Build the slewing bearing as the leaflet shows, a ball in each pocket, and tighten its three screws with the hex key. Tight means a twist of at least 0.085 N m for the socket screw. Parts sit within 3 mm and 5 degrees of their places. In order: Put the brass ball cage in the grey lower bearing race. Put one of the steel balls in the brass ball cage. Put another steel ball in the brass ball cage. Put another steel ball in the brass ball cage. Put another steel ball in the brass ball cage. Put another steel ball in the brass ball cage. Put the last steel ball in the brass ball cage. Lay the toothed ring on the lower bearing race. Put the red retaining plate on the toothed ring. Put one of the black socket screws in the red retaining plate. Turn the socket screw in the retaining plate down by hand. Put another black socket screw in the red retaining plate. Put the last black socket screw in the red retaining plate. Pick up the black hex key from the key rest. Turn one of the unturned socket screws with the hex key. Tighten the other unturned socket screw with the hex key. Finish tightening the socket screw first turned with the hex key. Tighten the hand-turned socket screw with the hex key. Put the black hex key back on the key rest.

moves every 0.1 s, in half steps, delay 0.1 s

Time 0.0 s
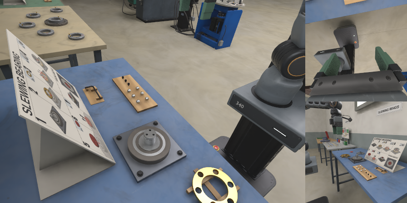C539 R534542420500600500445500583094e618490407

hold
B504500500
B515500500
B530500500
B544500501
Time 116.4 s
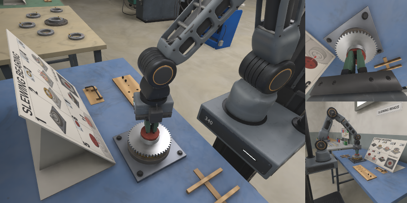C539 R503602344501600501599499513009e561496367

R500500500500584500500
R500500500500582500500
R500500500500570500500
R500500500500540500500
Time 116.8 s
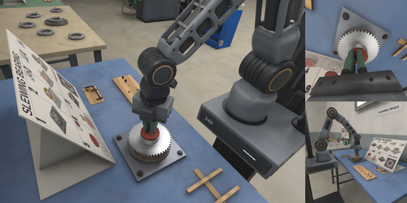C539 R503602343501600500589499455009e561496367

hold
hold
R500500500500500500507
hold
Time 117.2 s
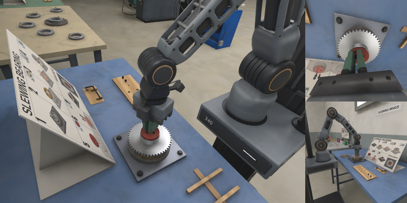C539 R503602343501600500580499440009e561496367

hold
hold
hold
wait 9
R500500500500490500500
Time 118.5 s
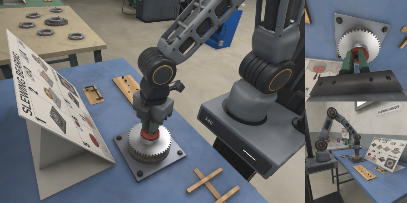C539 R503602343501600500580499440016e561496367

R500500500500466500500
R500500500500446500500
R500500500500438500500
R500500500500436500500
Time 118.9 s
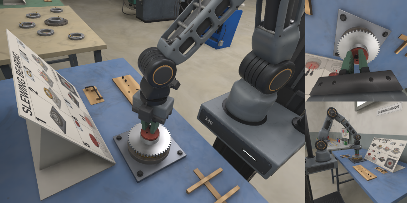C539 R503602343501600500591499458016e561496367

R500500500500436500500
R500500500500436500500
R498500498500436500500
R498500498500436500500
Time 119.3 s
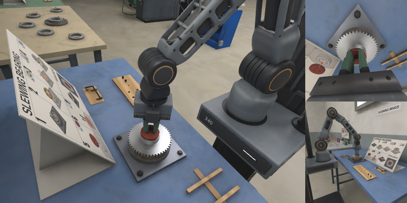C539 R503602343501600501600499503016e561496367

R500500500500436500500
R500500502500436500500
R500500500500438500500
R500500500500438500500
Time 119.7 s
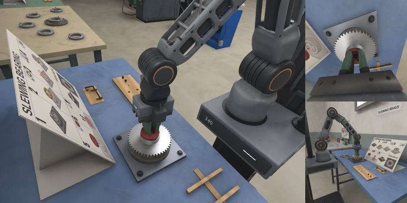C539 R503602343500600501588499548016e561496367

R500500500500436500500
R500498502500436500500
R500500500500436500500
R500500500500436500500
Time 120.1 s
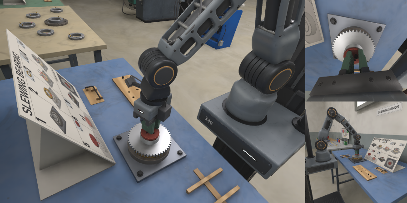C539 R503602343500600501557500582016e561495367

R500500500500436500500
R500500500500436500500
R500500500500436500500
R500500500500436500500
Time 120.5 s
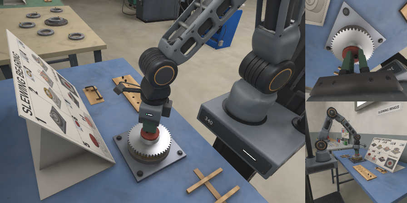C539 R503602343499600501514500599016e561495367

R500500500500436500500
R500500500500438500500
R500500500500438500500
R500500500500436500500
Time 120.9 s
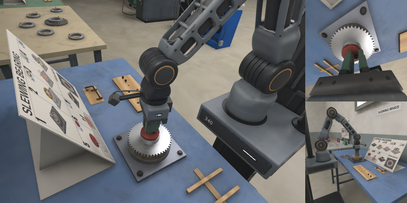C539 R503602343499600500468500595016e561495367

R500500500500436500500
R500500498502436500500
R500500500502446500500
R500498500500470500500
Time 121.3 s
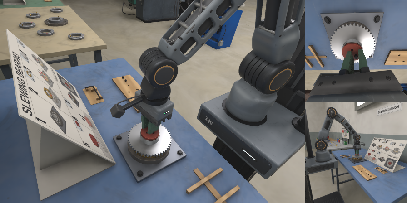C539 R503602343499600500429499571016e561495367

hold
R500500500
R500500500500500500500
hold
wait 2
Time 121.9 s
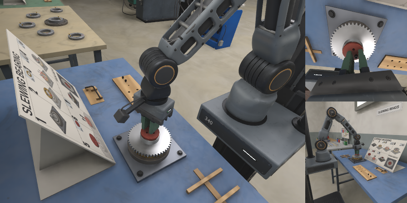C539 R503602343499600500420499560016e561495367

R498500500500500500497
hold
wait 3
R500500500500500500497
hold
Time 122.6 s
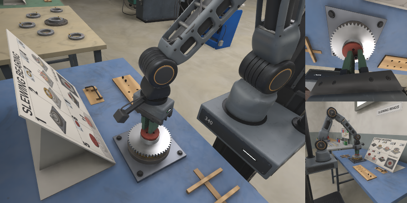C539 R503602343499600500420499560010e561495367

R500500502500500500497
hold
hold
R500500500
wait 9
R500500500500512500500
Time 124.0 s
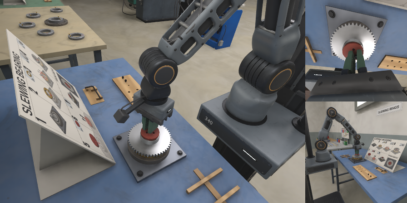C539 R503602343499600500420499560009e561495367

R500500500500544500500
R500500500500570500500
R500500500500580500500
R500500502500582500500
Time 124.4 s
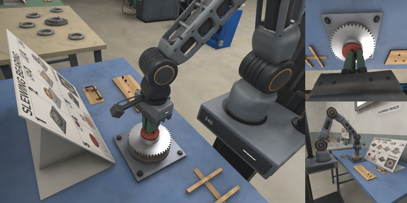C539 R503602343499600500440499580009e561495367

R500500502500584500500
R500500502500584500500
R500500500500582500500
R500500500500582500500
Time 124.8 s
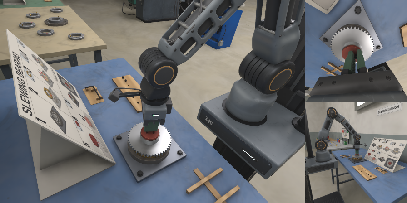C539 R503602343499600501496499600009e561495367

R500500500500582500500
R500500500500582500500
R500500500500582500500
R500500500500582500500
